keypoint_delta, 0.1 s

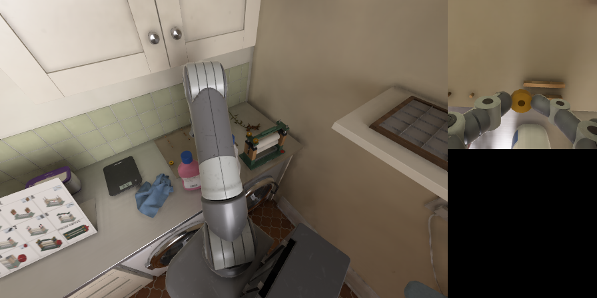R -124 725 726, 1 100 -1, 82 0 57, 21, tips 0 -24 176, 30 103 173, 0 20 178, -30 96 176. Base. Head -49 49. Camera 861, 0 76 65, 100 0 0

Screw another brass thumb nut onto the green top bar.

R547485509517501502482501498t500509497i500505496m500486495r500500500 E501500
